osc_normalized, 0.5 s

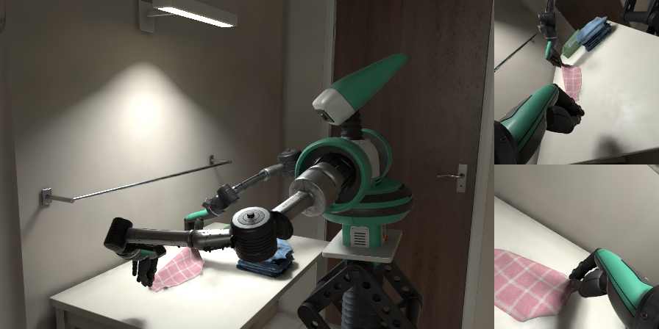R 564 49 901, 12 15 -98, 99 -5 11, 0, tips 16 41 124, 22 51 126, 7 50 126, -12 47 122, -28 49 109. L 475 410 912, 14 -14 -98, -10 98 -16, 0, tips 12 -45 122, 22 -50 126, 3 -51 126, -13 -51 122, -27 -53 109. Base. Camera -242 1321 1414, 42 -90 -15, -91 -42 1

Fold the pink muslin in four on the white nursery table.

[0.000, 0.000, 0.000, 0.000, 0.000, 0.000, 1.00, 0.000, 0.000, 0.000, 0.000, 0.000, 0.000, 0.000, 0.000, 0.000, 0.000, 0.000, 0.000, 0.000, 0.000, 0.000, 0.139, -0.266, 0.058, 0.107, 0.043, -0.217, 0.99, 0.000, 0.000, 0.000, 0.000, 0.000, 0.000, 0.000, 0.000, 0.000, 0.000, 0.000, 0.000, 0.000, 0.000, 0.000, 0.000, 0.000, 0.000]
